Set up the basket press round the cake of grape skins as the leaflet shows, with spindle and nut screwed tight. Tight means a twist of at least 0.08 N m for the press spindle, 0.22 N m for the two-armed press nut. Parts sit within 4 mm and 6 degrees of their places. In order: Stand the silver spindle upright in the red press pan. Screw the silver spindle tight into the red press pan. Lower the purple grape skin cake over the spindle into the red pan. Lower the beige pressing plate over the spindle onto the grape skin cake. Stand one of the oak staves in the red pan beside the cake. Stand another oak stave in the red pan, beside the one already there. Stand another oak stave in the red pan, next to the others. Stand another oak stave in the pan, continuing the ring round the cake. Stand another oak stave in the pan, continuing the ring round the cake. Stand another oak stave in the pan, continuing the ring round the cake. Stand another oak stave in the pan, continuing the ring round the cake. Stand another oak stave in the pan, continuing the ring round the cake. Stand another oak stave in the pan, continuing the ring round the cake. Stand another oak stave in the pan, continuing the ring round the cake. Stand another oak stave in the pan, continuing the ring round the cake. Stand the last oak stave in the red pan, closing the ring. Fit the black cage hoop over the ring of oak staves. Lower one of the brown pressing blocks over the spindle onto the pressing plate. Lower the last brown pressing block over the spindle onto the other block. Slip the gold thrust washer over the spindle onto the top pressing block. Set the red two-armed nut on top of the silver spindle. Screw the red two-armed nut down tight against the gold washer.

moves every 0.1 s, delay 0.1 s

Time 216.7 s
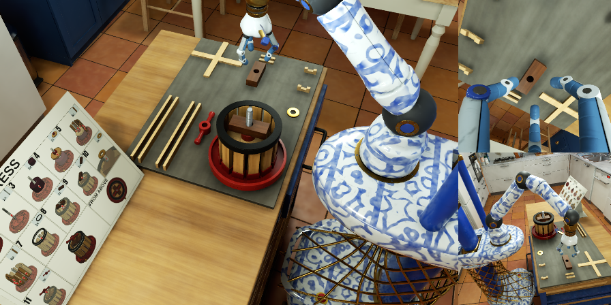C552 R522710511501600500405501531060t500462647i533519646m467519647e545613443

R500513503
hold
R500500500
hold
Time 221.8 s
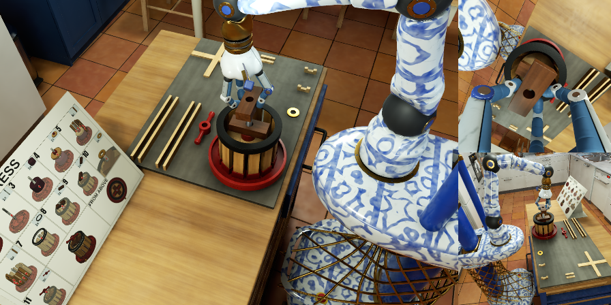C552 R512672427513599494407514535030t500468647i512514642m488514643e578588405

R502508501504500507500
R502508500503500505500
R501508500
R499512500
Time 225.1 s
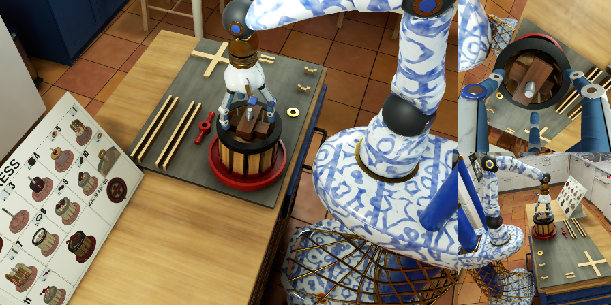C552 R512681428507600498407507535128t500426649i562536649m438536649e580588406

Rt500493498
hold
hold
R501490501t500507500i498499500m502499500
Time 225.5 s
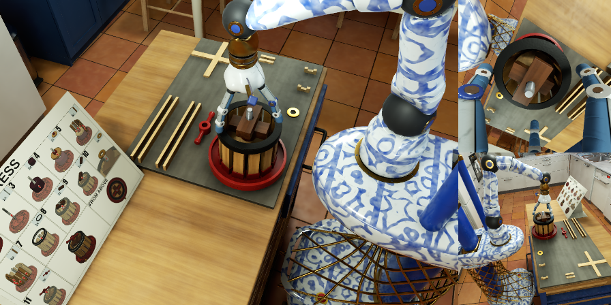C552 R512681428507600498407507535142t500417647i571541647m430541647e580588406

R503480504501500501500t500513500i493496500m507496500
R514473515t500512500i490494500m510494500
R525472528500500501500t500510500i490494500m510494500
R535483540500500502500t500507500i490495500m510495500
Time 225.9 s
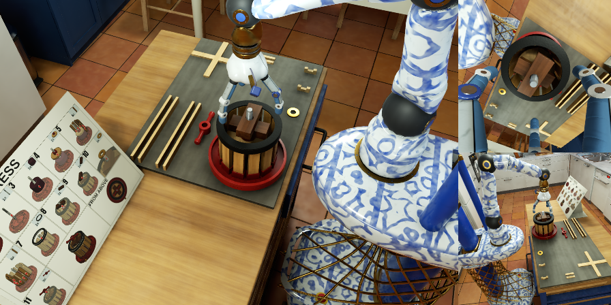C552 R516672432505600498407506535127t500429647i562536647m438536647e590585415

R541496547501501502500t500505500i490495500m510495500e546500543
R544503549t500504500i490495500m510494500e545504540
R543508548501500501500t500505500i490494500m509494500
R538520543502500501500t500507500i490494500m510494500
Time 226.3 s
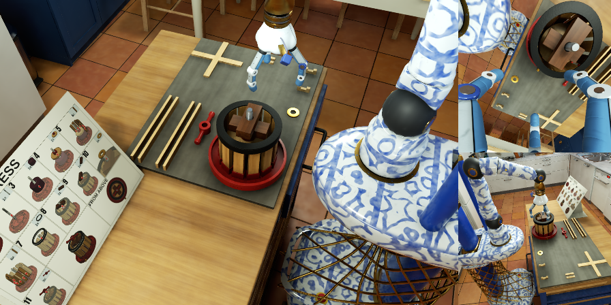C552 R533671452502600498407502536104t500436647i550530647m450529647e609586432

R531533535t500508500i490494500m510494500
R521544525501500500500t500509500i490494497m510494497e495500501
R513550516t500509500i490494493m510494493e480498499
R510552512t500508500i490494489m510494489e474498504
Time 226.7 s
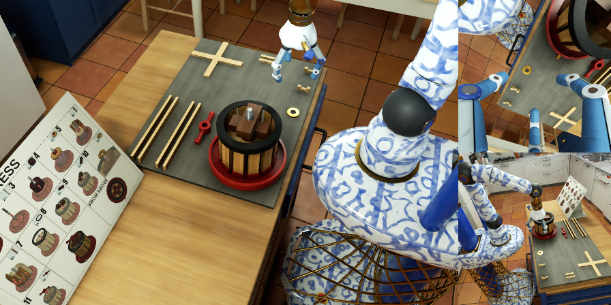C552 R545687466500600499407501536078t500446647i538522645m462522645e608587434

R509551511t500508500i493496491m507496491e483504523
R508551511502500501500t500511494m504498494
R507550510t500512490i498499496m503499496
R506539506t500512487
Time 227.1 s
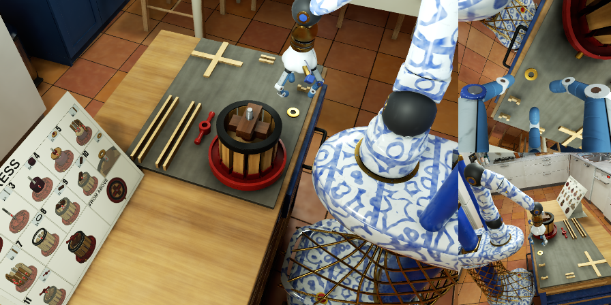C552 R549709470500600499407501535056t500459644i529517635m471517635e603592450

R504527503t500508495i496497497m504498497
R502513502t500507501i490494495m510494495
R501504500t500497502i500500499m499500500
R501500500500500500500t500499496i503502501
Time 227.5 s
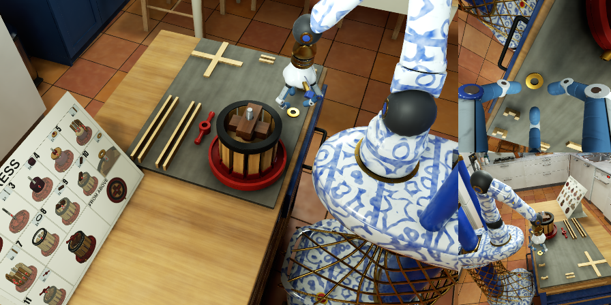C552 R550719472500600500406500535039t500470638i523513631m478513631e601594455

Rt500498496
hold
R500501499t500500498
R500510499t500501499
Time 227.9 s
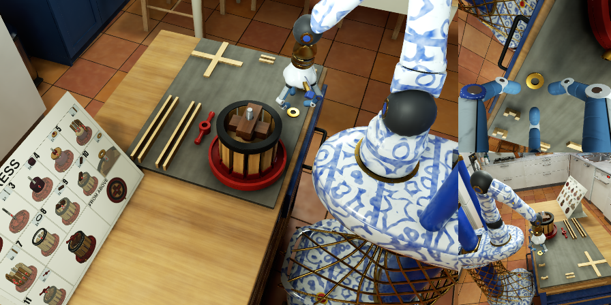C552 R551719472500600500406500535048t500467634i527516632m472516633e601594455

R499519499
R499521499
R500518499
R500514500e495508512
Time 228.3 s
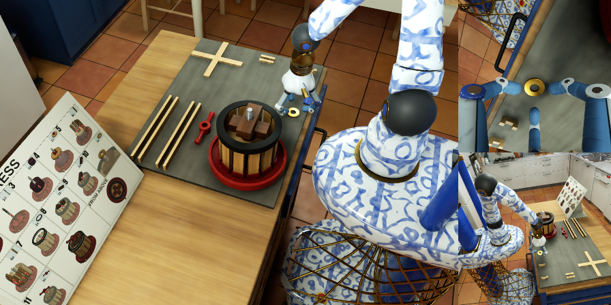C552 R550727471500600500406501535048t500468633i528516632m472516633e596598462

R500511500e498508511
Re499504506
hold
R500501500t500499500
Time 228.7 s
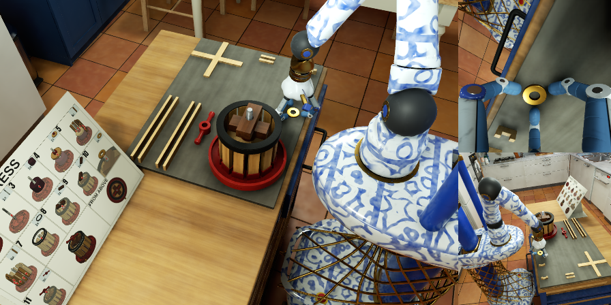C552 R551730471500600500406500535047t500469632i527516632m472516632e596600465

hold
Rt500501501i498498501m502499501
Rt500504501i496498501m504498501
hold
Rt500503500i496498500m504498500
Rt500506500i496497500m504498500
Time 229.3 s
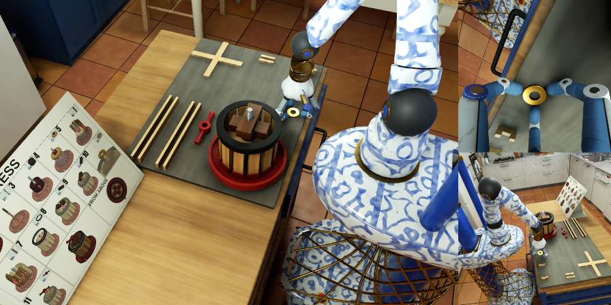C552 R551730471500600500406500535040t500472633i524514632m475514632e596600465

Ri496497500m504498500
Ri496498500m504498500
R500501500t500497500i501500500m504498500
Rt500499499i499499499m501499499
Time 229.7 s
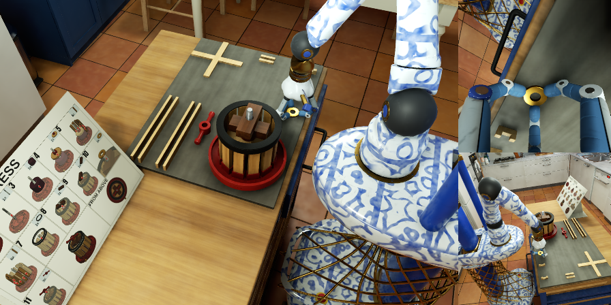C552 R551730471500600500406500535033t500475632i522512632m480512632e596600465

Rt500501499i496498498m504498498
Ri495498498
Rt500503499
hold
Rt500502500
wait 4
R500496500
R500490500
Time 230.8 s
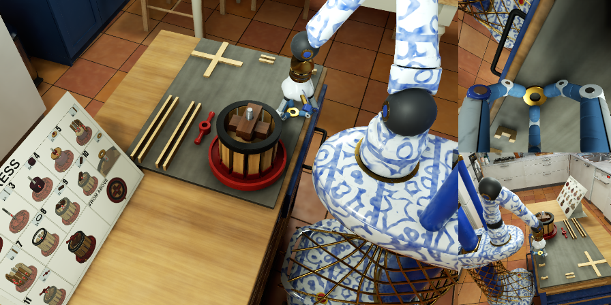C552 R550730471500600500406500535031t500476632i520512632m480512632e596600464

R500480500m504498498
R497470497
R490461488
R482455478t500502499
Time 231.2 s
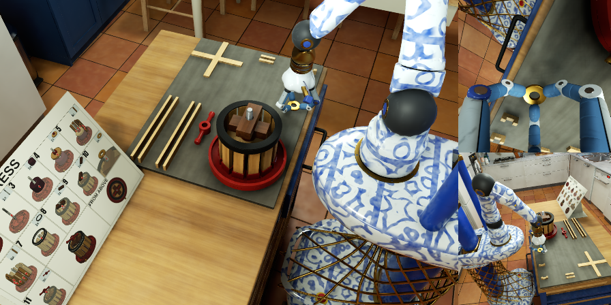C552 R549717469500600500407500536031t500476632i520511632m480511632e601594455

R477452472
R476452470e500484456
R476453470e499487459
R475453470e503493473
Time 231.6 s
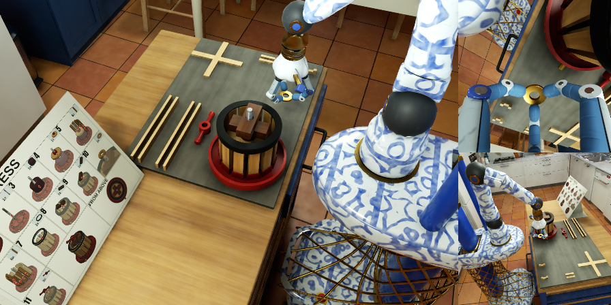C552 R538697457500600501407500536031t500476632i520511632m480511632e602587436

R475452470e507497489
R476454469e504499496
R474460467e494498491
R471468464e484497481
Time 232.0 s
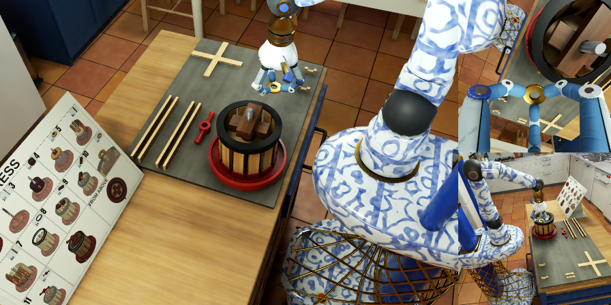C552 R527677443500600501407500536031t500476632i520511632m480511632e603586432

R471485464i496499499e474496467
R473500466
R477506473
R484506481
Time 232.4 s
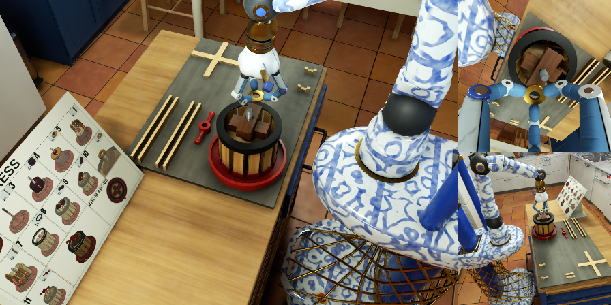C552 R516674429501600501407500536031t500476632i520511632m480511632e591585414

R492503491
hold
hold
R500500500t500501499i497499499m503500499
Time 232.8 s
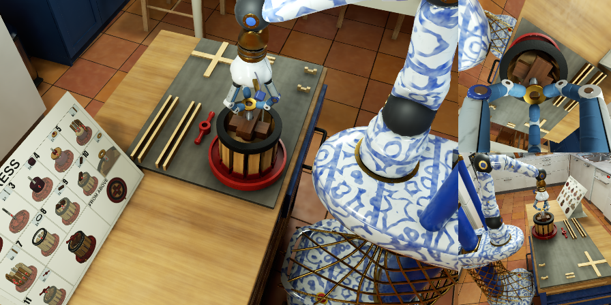C552 R514675427500600500407500536031t500476632i520511632m480511632e589585410

R500501500
R501504499498500499500
R502508499497500498500
R501508500m502499499
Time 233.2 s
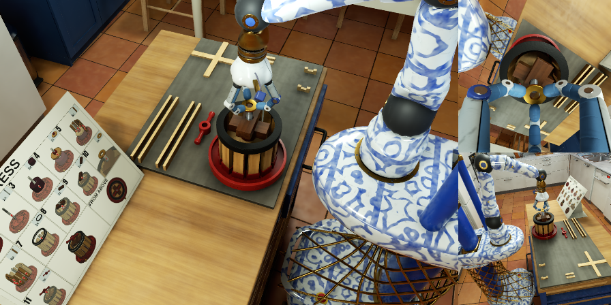C552 R514677427501600498407502536031t500476632i520511633m480512632e587586408

R501507500i497499498
R501506500
R500507500m503499499
R500509500
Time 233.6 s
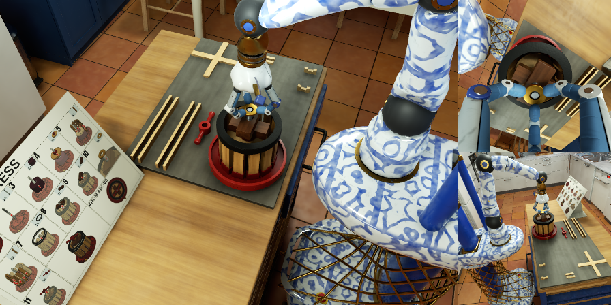C552 R514680427502600498407502536031t500476632i520511632m480512632e585586407

R500510500
R500510500i496499498
R500510500
R500507501
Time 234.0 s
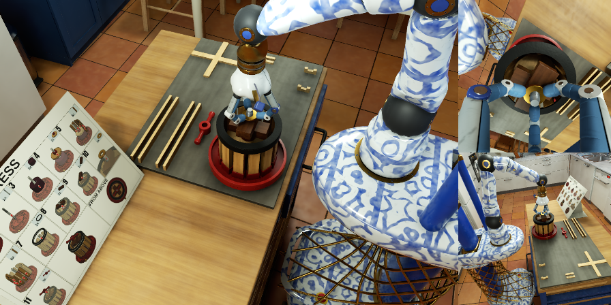C552 R514685427502600498407502536031t500476632i520512632m480512632e583587404

hold
Rt500502499m504498498
hold
Rt500501499i497499499m503499499
Ri499500500m501500500
Rt500499500i501500500m499500500
Rt500498500i501501500m499501500
Rt500497500i502501500m498501500
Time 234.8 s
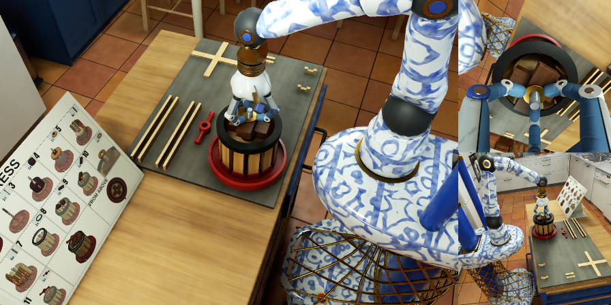C552 R514685427502600498407502536032t500475632i521512632m479512632e583587404

Rt500497500i503502500m497502500
Rt500495500i505503500m494503500
Rt500495500i505503500m494503500
Rt500496501
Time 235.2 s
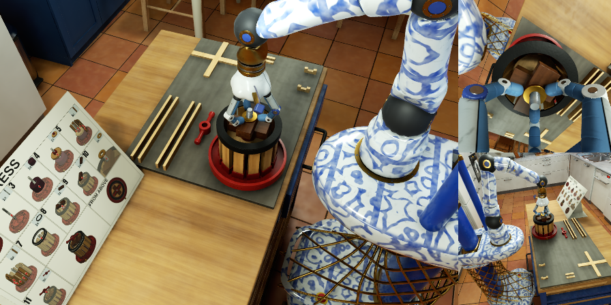C552 R514686427502600498407502536043t500470632i525514632m475514632e582587404

Rm498501501
R500498500
R500489500i501501500
R500480500e510497506
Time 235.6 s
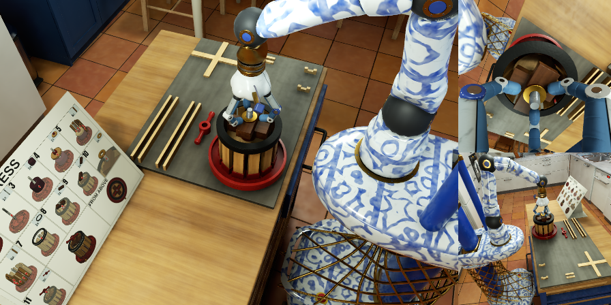C552 R514684427502600498407502536047t500468633i527515632m472516633e584587405

R500477500
R500478500
R501486500
hold
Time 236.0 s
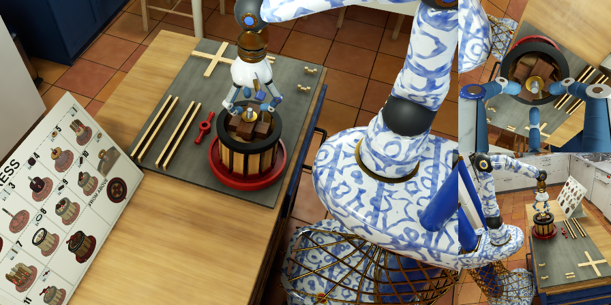C552 R515675427501600498407502536048t500468633i528516632m472516633e588585409

R500500500
hold
Rm500501500
Rt500494505i505503506m495503505
Rt500479513i518511514m481511513
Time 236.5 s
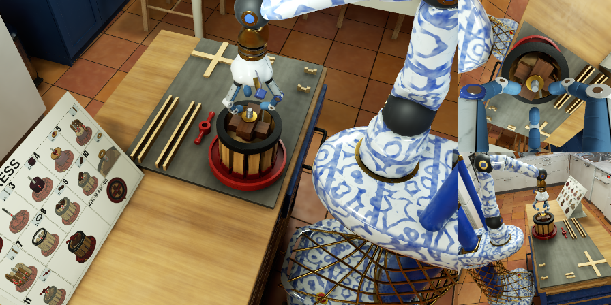C552 R515675427502600498407502536048t500468633i528516632m472516633e588586409

Rt500467515i529517515m471517515
Rt500459508i533519508m467519508
Ri522513502m477513502
Rt500483498i515509498m484509498
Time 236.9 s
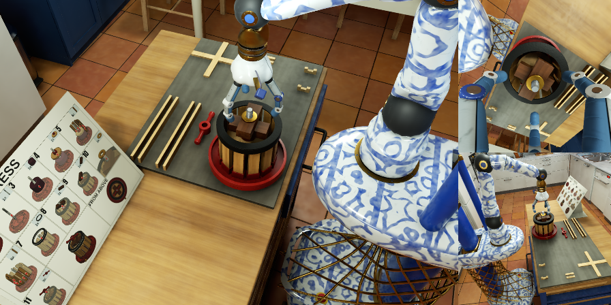C552 R515675427502600498407502536124t500428648i560535648m440535648e588586409

hold
hold
hold
R500490500t500506500i497498500m503498500
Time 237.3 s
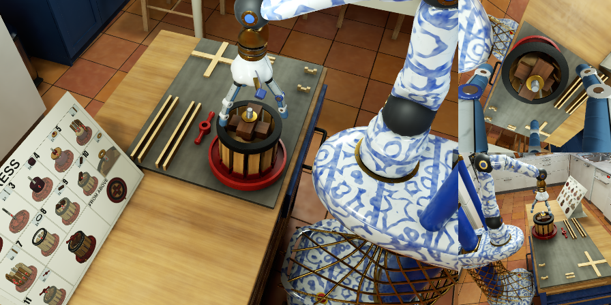C552 R515675427502600498407502536142t500418646i570541646m429541646e588586409

R500478500t500514500i492495500m508495500
R500464500i489494500m511494500
R500453499t500509500i490494500m510494500
R500448500t500506500i490494500m510494500
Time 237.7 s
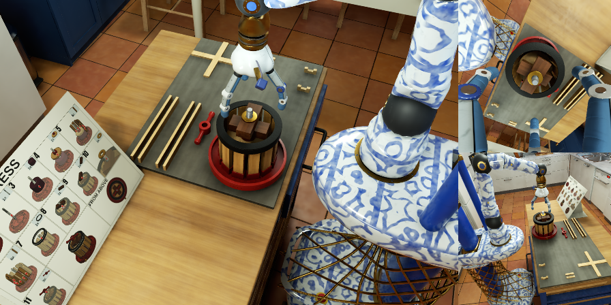C552 R514663427501600498407502536124t500431647i561535647m439535647e593585418

R501447500i490494500m510494500
R500447500t500504500i490494500m510494500
R497448503t500506500i490494500m510494500
R488453512t500507500i490494500m510494500e467506454
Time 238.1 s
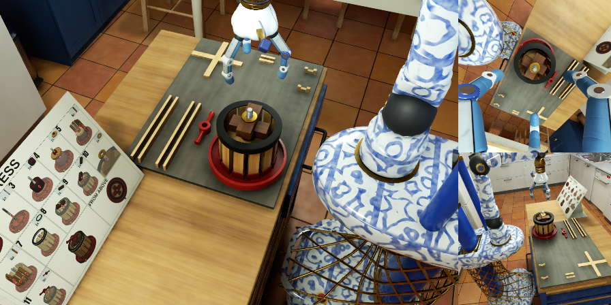C552 R514640427501600498407502536102t500437647i549528647m450528647e593585417

R476462521501499500500t500508500i490494500m510494500e444514449
R463482529502498500500t500509500i490494500m510494500e432521469
R457505538501498500500t500509500i490494500m511494500e432524495
R462527537t500509500i490495500m510495500
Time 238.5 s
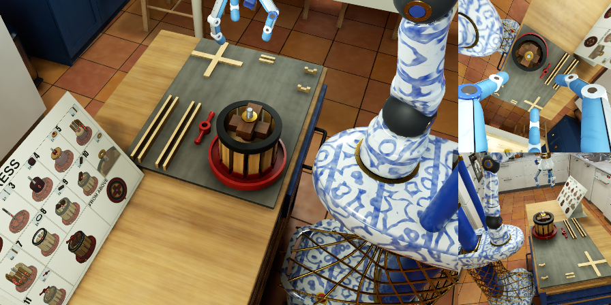C552 R503627437501600499406501534077t500447647i538522647m462521647e567592404

R471541528501499501500t500510500i495497500m505498500
R482549517t500512500i496498500m504498500
R490552510t500512500
R494553506t500505498i490494497m510494497e494505491
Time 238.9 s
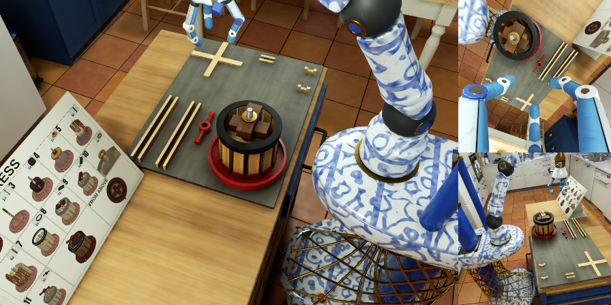C552 R492645447501600499406501533058t500460647i530518647m469518647e558597404

R495554505t500502500i499500500m501499500e492507490
R494554505t500502500e489508493
R495553505t500502501i504502501e487509495
R495554505e485511496
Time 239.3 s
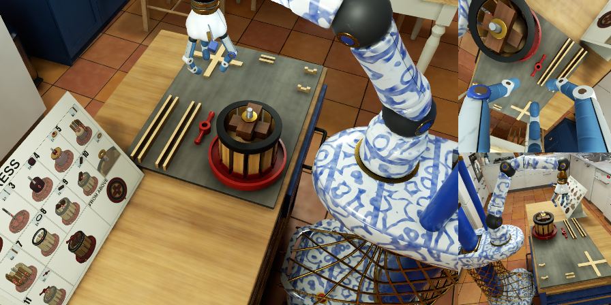C552 R489668450501600499406501533050t500465646i528517646m472516646e553601401

R495554505m499501500e484514498
R495553505e482515499
R495553505e481517500
R496552505e480518501
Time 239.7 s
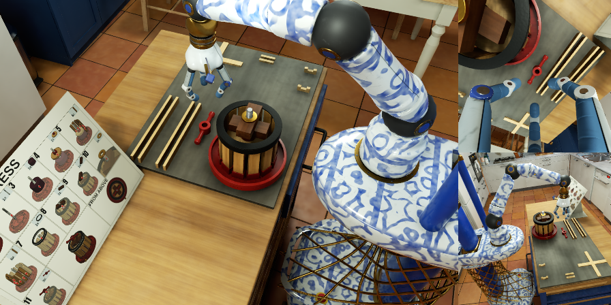C552 R487691452501600500406501533052t500466647i529517646m471517647e545608401

R496550504
R497539503
R498527503
R499513502
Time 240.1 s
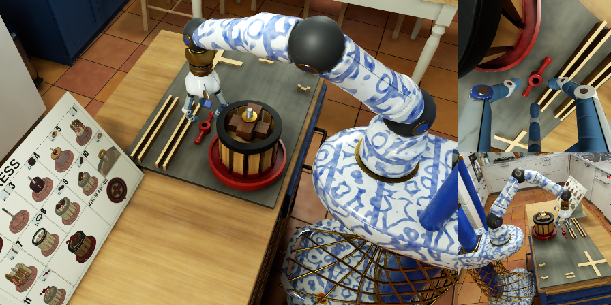C552 R485710453501600500406501533052t500466647i529517646m471517647e538615402

R500504500
R500500500
hold
R500502501
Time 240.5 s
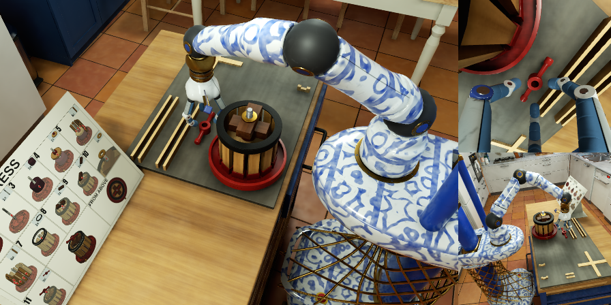C552 R485713453500600500406500533052t500466647i529517646m471517647e538615402

R500510503
R499518504500501500500
R499522502
R499520501
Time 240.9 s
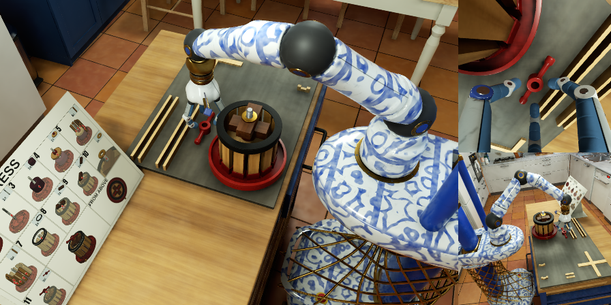C552 R485718455500600500406500534052t500466647i529517646m471517647e535618404

R500512500
hold
hold
hold
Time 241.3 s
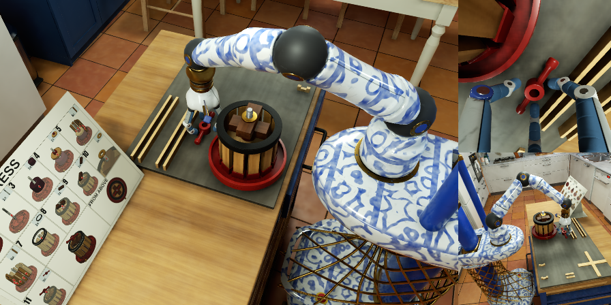C552 R484723455500600500406500534052t500466647i529517646m471517647e534619404

Rt500505500i496498500m504497500
hold
Rt500506500i496498500m504497500
Rt500506500i496498500m505498500
